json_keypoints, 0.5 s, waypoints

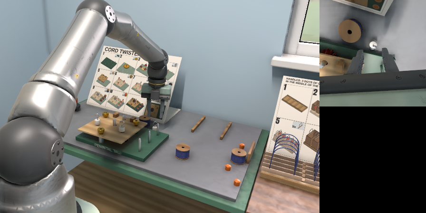R 678 70 86, -1 0 -100, 35 -94 0, 38. Base. Camera -250 -387 539, 84 40 -38, 44 -89 5
{"arm": {"points": [678.7, 70.1, 205.9, 668.0, 97.4, 85.9, 688.1, 43.0, 85.8]}, "base": [0.0, 0.0, 0.000]}

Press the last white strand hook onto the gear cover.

{"arm": {"points": [677.7, 69.8, 195.3, 667.4, 97.1, 75.3, 687.4, 42.8, 75.2]}, "base": [-0.1, 0.0, 0.000]}
